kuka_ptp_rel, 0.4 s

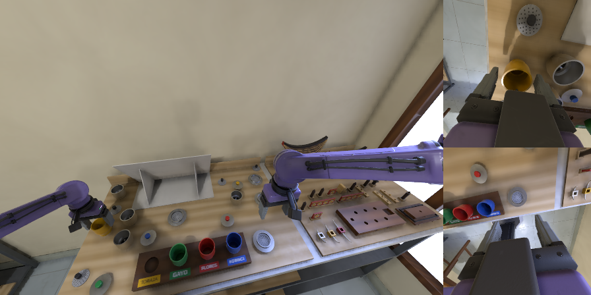R joints 162 43 20 129 -35 -72 65, 393 -239 242, 0 0 -100, 0 -100 0, 74. L joints 103 53 49 72 -50 -75 32, 565 434 71, 0 0 -100, 0 -100 0, 78. Torso joints 763. Base. Camera 137 -15 715, 80 -14 -58, -18 -98 0

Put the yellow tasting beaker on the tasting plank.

R: PTP_REL {A1 -0.16, A2 -0.11, A3 0.12, A4 -0.13, A5 0.07, A6 0.00, A7 -0.01}
L: PTP_REL {A1 -0.01, A2 -0.41, A3 -0.50, A4 -0.22, A5 -0.11, A6 0.31, A7 0.89}
L: GRIP(46.0)
